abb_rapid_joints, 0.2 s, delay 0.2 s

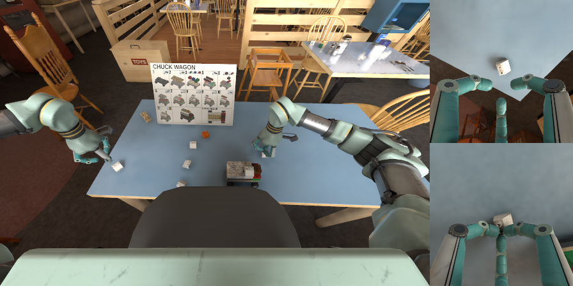R joints 66 43 -75 102 -144 113 64, 486 -228 740, 0 0 -100, -72 70 0, 9, tips 0 -13 132, 11 6 133, -11 6 133. L joints 105 75 -117 109 -118 92 -113, 408 442 803, 0 0 -100, -48 -87 0, 35, tips 0 26 133, 21 -12 132, -22 -13 133. Torso joints 262. Base. Head 0 52. Camera 101 1 1291, 62 0 -79, 0 -100 0
T_ROB_R: MoveAbsJ [65.9,42.8,-74.5,102.1,-144.5,112.9,63.6], vmax, fine, tool0;
T_ROB_R: g_MoveTo 9.0;
T_ROB_R: Set_thumb [0.0,-12.6,132.5];
T_ROB_R: Set_index [10.7,6.3,132.7];
T_ROB_R: Set_middle [-10.9,6.1,132.6];
T_ROB_L: MoveAbsJ [105.2,75.0,-117.3,108.6,-117.6,91.5,-113.4], vmax, fine, tool0;
T_ROB_L: g_MoveTo 34.6;
T_ROB_L: Set_thumb [0.0,25.6,132.9];
T_ROB_L: Set_index [21.5,-12.5,132.4];
T_ROB_L: Set_middle [-21.9,-12.8,132.8];
Set_torso [261.8];
Set_base [0.0,0.0,0.0];
Set_head [0.0,51.6];

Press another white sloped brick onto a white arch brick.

T_ROB_R: MoveAbsJ [65.4,42.9,-74.5,101.9,-144.6,112.5,63.6], vmax, fine, tool0;
T_ROB_R: g_MoveTo 9.3;
T_ROB_R: Set_thumb [0.0,-12.2,132.8];
T_ROB_R: Set_index [11.5,6.0,133.1];
T_ROB_R: Set_middle [-11.2,6.2,132.9];
T_ROB_L: g_MoveTo 34.1;
T_ROB_L: Set_index [21.3,-13.0,132.4];
T_ROB_L: Set_middle [-21.9,-12.9,132.7];
Set_head [0.1,51.6];
